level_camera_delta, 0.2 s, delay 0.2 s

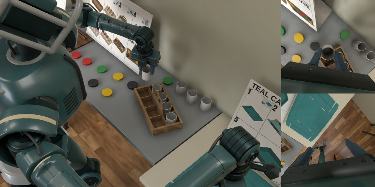R 201 781 399, 0 100 0, 8 0 -100, 110. L 34 1010 1092, 7 98 18, 92 1 -40, 41. Base. Camera 1124, 1 73 69, 100 -1 0

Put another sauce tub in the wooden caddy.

R500500500 L496499477500536500497 B500500500
